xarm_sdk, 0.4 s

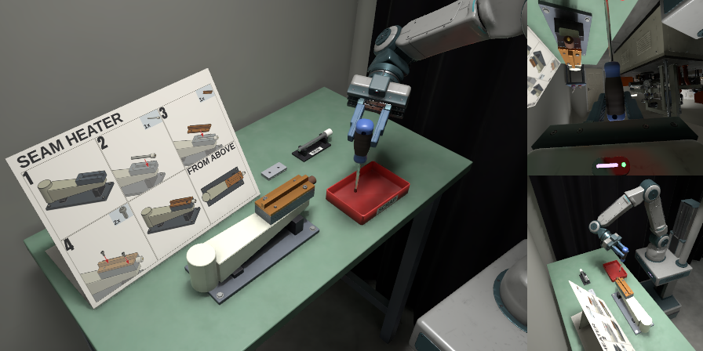R 410 163 215, -47 80 -38, -86 -51 -1, 33. Camera -62 712 730, 62 -43 -66, -57 -82 -1
arm.set_servo_cartesian([409.7, 162.7, 215.2, -178.1, 67.4, -57.3])
arm.set_gripper_position(251)

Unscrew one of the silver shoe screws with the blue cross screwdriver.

arm.set_servo_cartesian([372.0, 213.1, 190.0, -179.6, 83.6, -72.3])
arm.set_gripper_position(204)
